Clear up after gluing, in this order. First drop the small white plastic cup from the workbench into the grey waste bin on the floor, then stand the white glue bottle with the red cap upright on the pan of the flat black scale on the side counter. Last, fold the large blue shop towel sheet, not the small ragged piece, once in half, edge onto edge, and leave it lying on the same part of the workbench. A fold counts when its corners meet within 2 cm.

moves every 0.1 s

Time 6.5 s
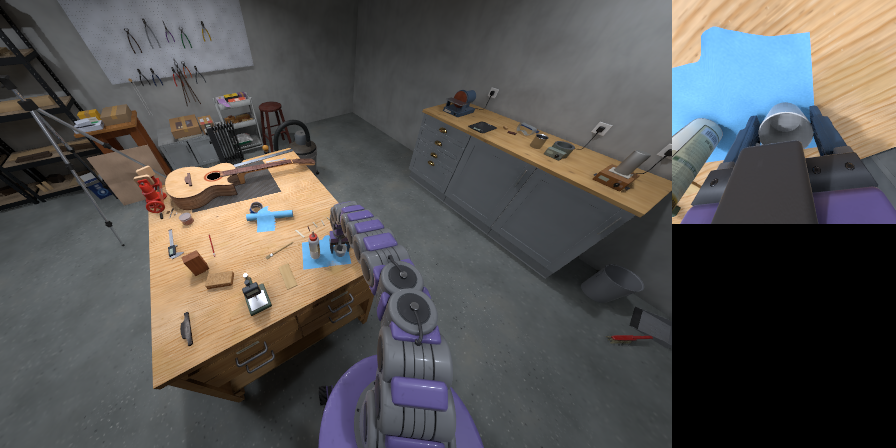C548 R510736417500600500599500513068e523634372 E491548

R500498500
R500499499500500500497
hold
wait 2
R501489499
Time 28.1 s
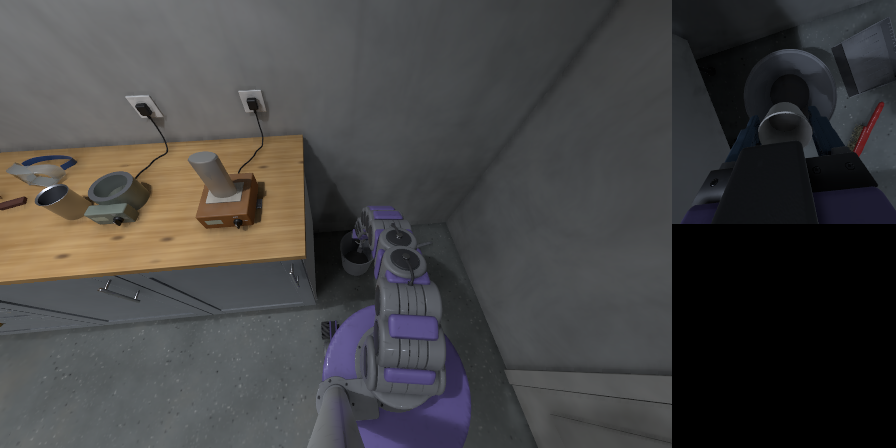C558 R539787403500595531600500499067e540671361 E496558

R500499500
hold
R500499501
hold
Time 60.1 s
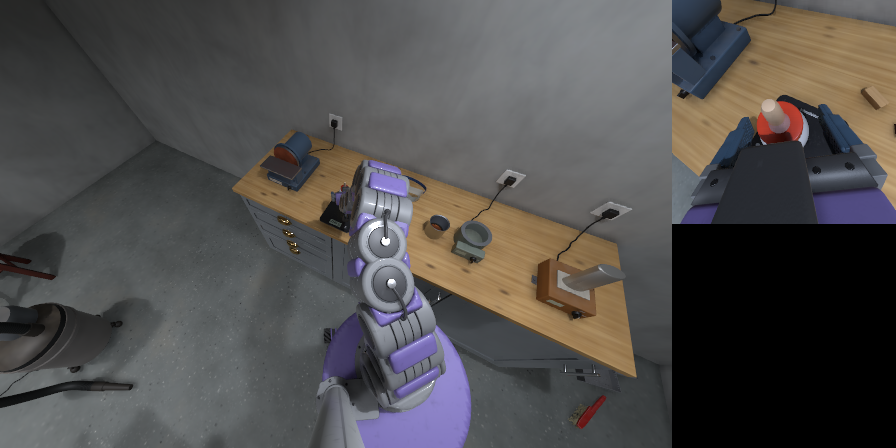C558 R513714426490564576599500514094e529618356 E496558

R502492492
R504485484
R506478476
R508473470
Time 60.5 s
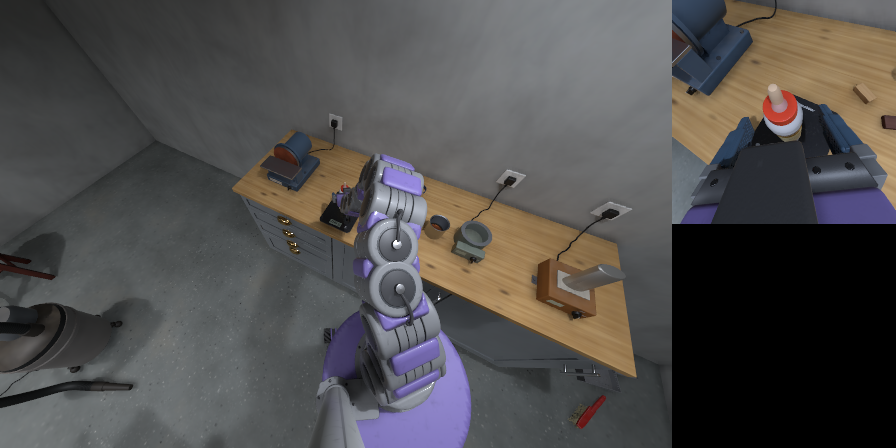C558 R514708420490564576599499513094e534612353 E496558

R510471465498500501500
R514473464495501500500
R517477467490502500500
R518482468486503500500
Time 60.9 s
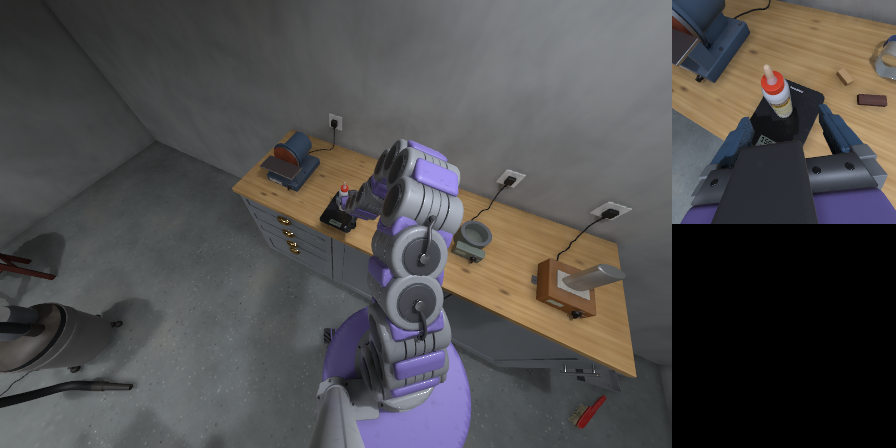C558 R519697404491570571599500512094e541597346 E496558

R521484469484504499500
R522485467483504499500
R522486466482504499500
R523485467482504499500
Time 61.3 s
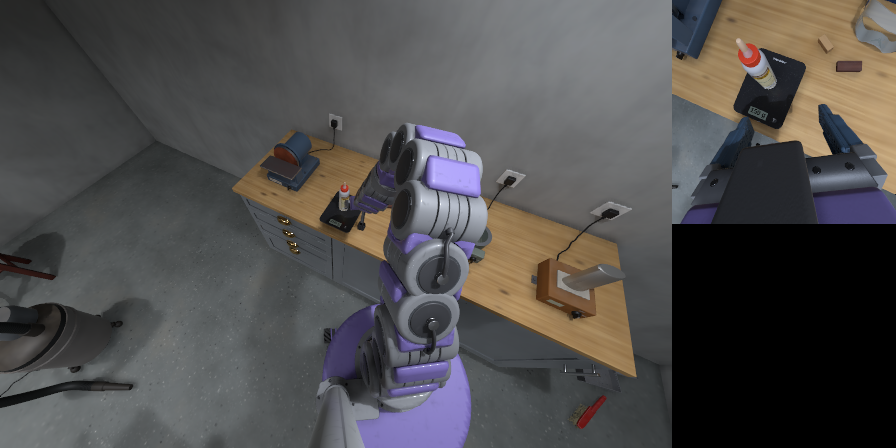C558 R529690389496586550600502506094e541581340 E496558

R523485467482504499500
R522485467482504499500
R521485468483504499500
R520486470484503499500
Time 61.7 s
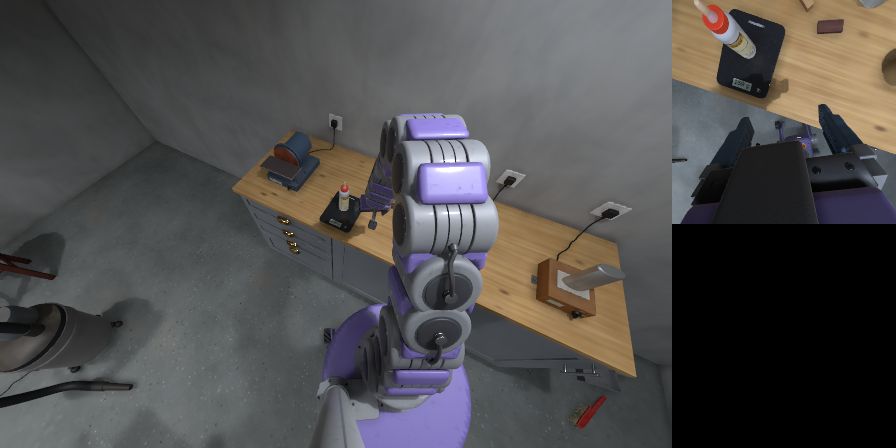C558 R537684377499595531600501500094e538569335 E496558

R516489476487503499500
R511492483491502499500
R506495491495501499500
hold
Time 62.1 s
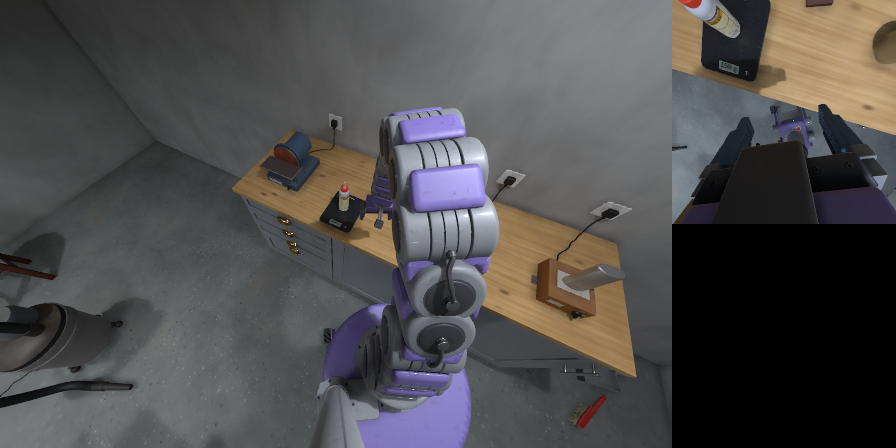C558 R542681369500598517600500498094e536565333 E496558

hold
hold
hold
B497501501
B492502504
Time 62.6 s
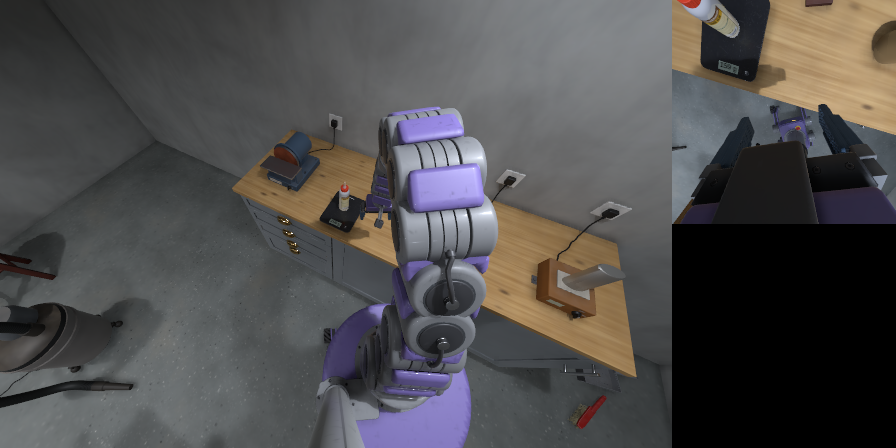C558 R542681369501599517600500498094e536565333 E496558

B487504507
B481505510
B475507513
B470508516
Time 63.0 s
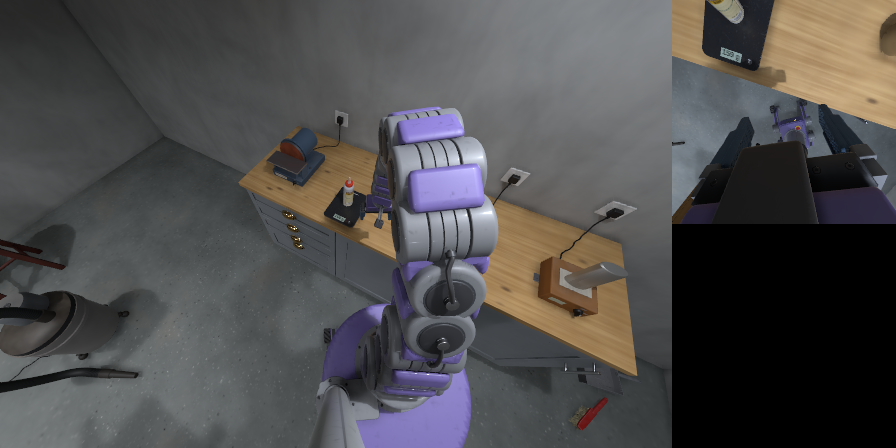C558 R542681369500599517600500498094e535565333 E496558

B466509519
B461510521
B456511523
B451512526
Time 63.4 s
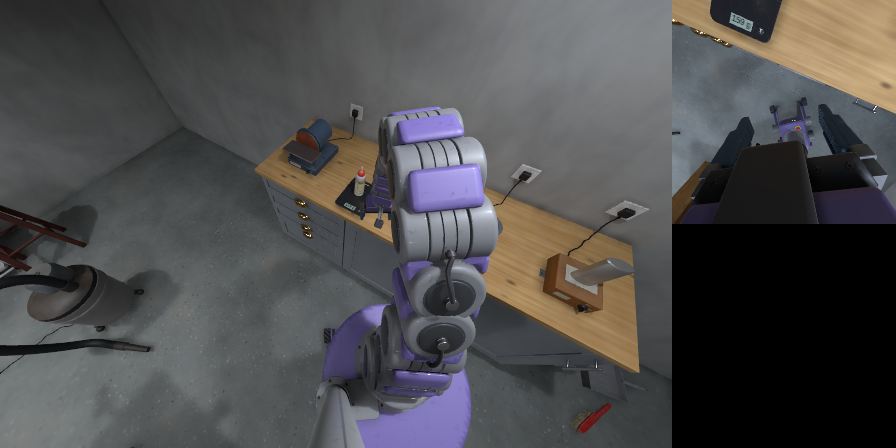C558 R542681369501599517600500498094e536565333 E496558

B447513528
B444514530
B441515532
B438516533
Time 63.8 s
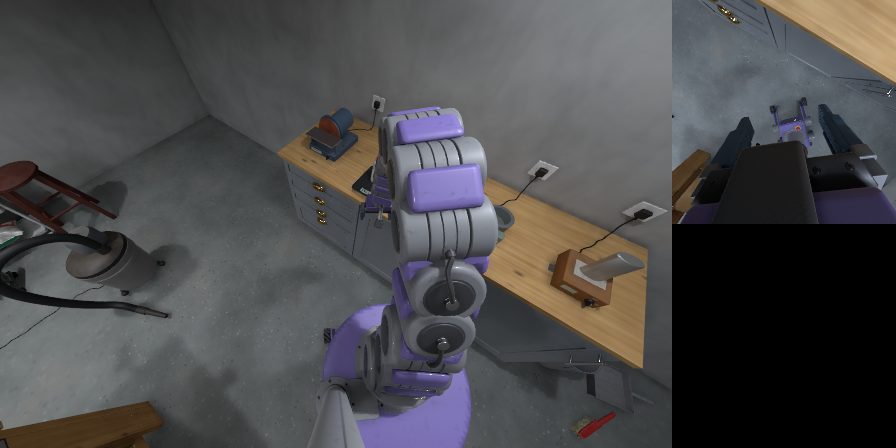C558 R542681369501599517600500498094e534565330 E496558

B435516534
B433516535
B431517537
B430517537
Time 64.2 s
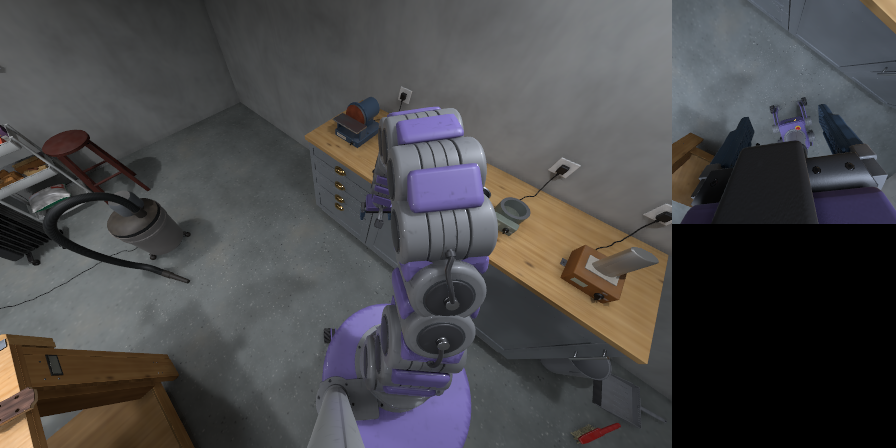C558 R542681369501599517600500498094e536565333 E496558

B429517537
B429517538
B430517538
B430517537
